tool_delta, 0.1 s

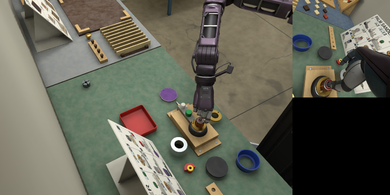R 206 700 493, 10 99 3, -13 4 -99, 30, tips 12 10 104, 13 69 105, 5 36 62, -8 33 54, -18 33 48. Base. Camera 861, 0 78 63, 100 0 0

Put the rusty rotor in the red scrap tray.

R492490507498510487501t500500500i500500500m500500500r500500501l500500501 B500500500
